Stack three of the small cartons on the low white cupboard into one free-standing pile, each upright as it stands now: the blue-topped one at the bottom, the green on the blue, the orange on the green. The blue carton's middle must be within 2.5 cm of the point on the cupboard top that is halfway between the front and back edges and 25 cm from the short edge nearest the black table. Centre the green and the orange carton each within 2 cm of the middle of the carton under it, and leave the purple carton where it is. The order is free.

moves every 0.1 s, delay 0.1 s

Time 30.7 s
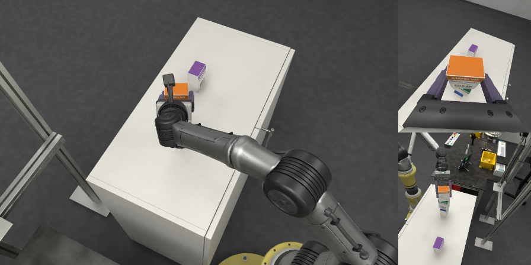C560 R485685386502559581600500498062e533615293

hold
hold
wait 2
R500490492
R500479482
R499469474
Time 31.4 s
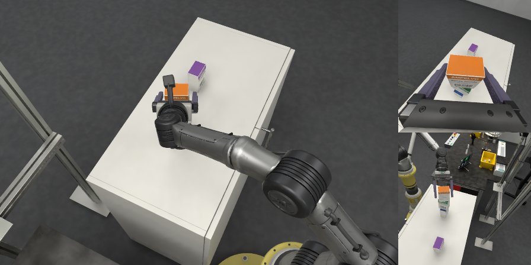C560 R485684385502559581600500498079e534615292

R500463469500500500500
R500460466
R500461467
R500465471
R500472476
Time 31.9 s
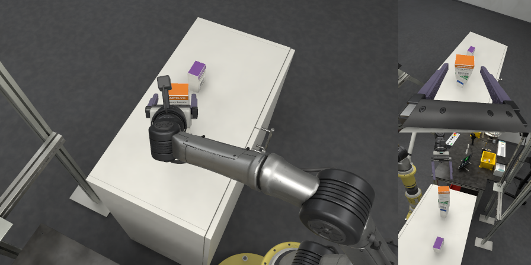C560 R485664368501559581600500498079e544606281

R500484486
hold
hold
hold
hold
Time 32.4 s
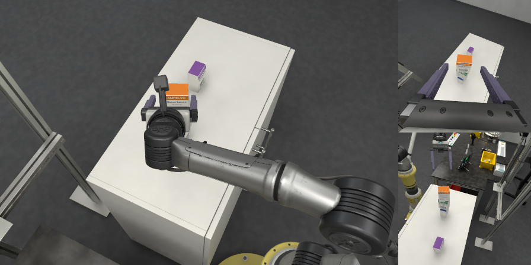C560 R485656361501559581600500498079e547604278

hold
hold
hold
hold
hold
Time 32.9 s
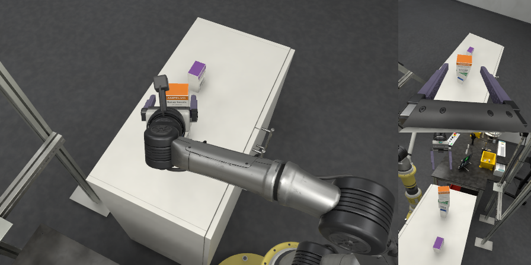C560 R485656361502559581600500498079e547604278

done
